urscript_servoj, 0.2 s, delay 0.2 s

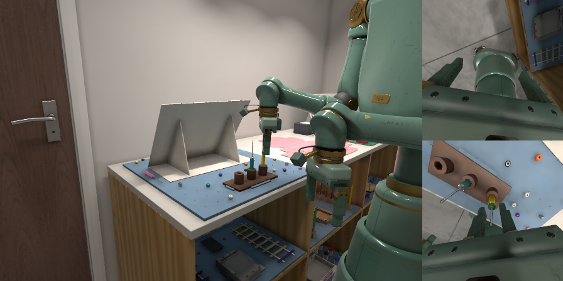R joints 8 -3 -4 99 129 134 -35, 380 -207 910, 0 0 -100, -19 -98 -1, 26. L joints 5 0 -27 91 40 -115 65, 334 100 847, 0 0 -100, 0 -100 0, 110. Torso joints 493. Base. Camera 657 617 1142, -9 -97 -23, -100 10 0
servoj([0.1427, -0.0448, -0.0653, 1.7338, 2.2429, 2.3348, -0.6136]) # right
rq_move(194) # right
servoj([0.0913, 0.0048, -0.4697, 1.5902, 0.7001, -2.0132, 1.1397]) # left
rq_move(0) # left
set_torso([0.493])
set_base([0.000, 0.000, 0.0000])

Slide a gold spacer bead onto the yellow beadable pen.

servoj([0.0570, 0.0089, -0.0464, 1.8537, 2.2538, 2.3906, -0.6616]) # right
servoj([0.0912, 0.0039, -0.4698, 1.5906, 0.6997, -2.0143, 1.1406]) # left
